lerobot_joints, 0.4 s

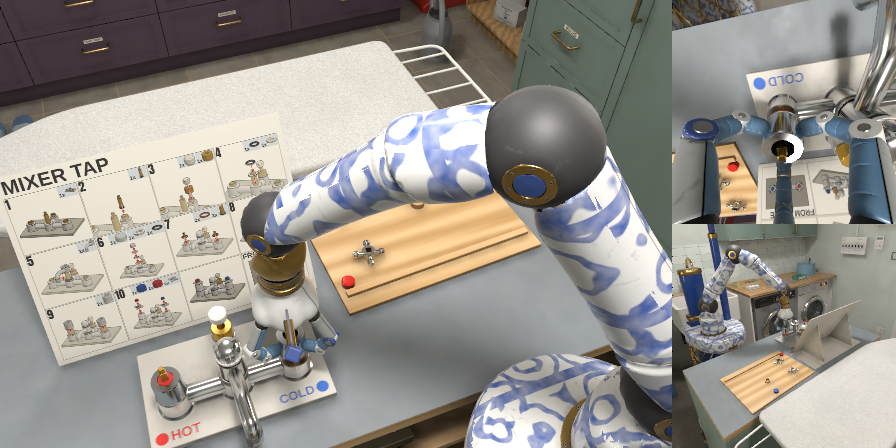R joints -52 30 -5 104 3 47 -5, 365 340 79, 0 0 -100, 64 77 0, 35, tips 0 -26 132, 21 12 132, -22 13 133. Torso joints 531. Base. Camera -121 432 853, 64 -22 -73, -35 -94 -3
{"j1.pos": -52.1, "j2.pos": 29.5, "j3.pos": -5.0, "j4.pos": 104.0, "j5.pos": 3.3, "j6.pos": 46.6, "j7.pos": -4.7, "grip.pos": 25, "thumb_x.pos": 0.0, "thumb_y.pos": -26.4, "thumb_z.pos": 132.1, "index_x.pos": 21.3, "index_y.pos": 12.5, "index_z.pos": 132.5, "middle_x.pos": -22.4, "middle_y.pos": 12.9, "middle_z.pos": 132.6, "t1.pos": 531.3, "forward.pos": 0.0, "left.pos": 0.0, "turn_left.pos": 0.0}

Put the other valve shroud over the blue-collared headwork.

{"j1.pos": -51.9, "j2.pos": 31.4, "j3.pos": -4.8, "j4.pos": 104.6, "j5.pos": 3.5, "j6.pos": 44.1, "j7.pos": -4.8, "grip.pos": 14, "thumb_x.pos": 0.0, "thumb_y.pos": -16.9, "thumb_z.pos": 127.3, "index_x.pos": 7.4, "index_y.pos": 5.6, "index_z.pos": 124.8, "middle_x.pos": -7.5, "middle_y.pos": 5.6, "middle_z.pos": 124.5, "t1.pos": 531.3, "forward.pos": 0.0, "left.pos": 0.0, "turn_left.pos": 0.0}
